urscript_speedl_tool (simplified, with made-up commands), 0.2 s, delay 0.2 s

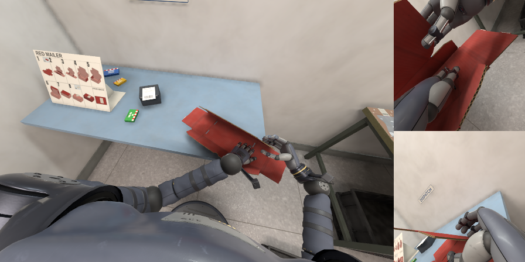R 292 490 272, -93 8 36, 33 -25 91, 44, tips 15 17 124, 21 76 126, 4 77 125, -13 74 121, -27 79 110. L 205 623 245, 1 100 9, -73 7 -68, 30, tips 55 -104 74, 27 -143 96, 5 -153 102, -18 -145 97, -40 -123 85. Base. Camera 1405, 0 82 58, 100 0 0

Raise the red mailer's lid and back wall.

right: speedl(in_tool([0.027, 0.066, -0.023, 0.01, 0.11, 0.41]), a=5)
right: rq_move(139)
right: set_thumb([0.000, 0.000, 0.000])
right: set_index([0.000, 0.000, 0.000])
right: set_middle([0.000, 0.000, 0.000])
right: set_ring([0.000, 0.007, 0.003])
right: set_little([0.000, 0.000, 0.000])
left: speedl(in_tool([0.000, 0.000, 0.000, 0.00, 0.00, 0.00]), a=5)
left: rq_move(215)
left: set_thumb([0.000, 0.000, 0.000])
left: set_index([0.000, 0.000, 0.000])
left: set_middle([0.000, 0.000, 0.000])
left: set_ring([0.000, 0.000, 0.000])
left: set_little([0.000, 0.000, 0.000])
set_base([0.000, 0.000, 0.00])
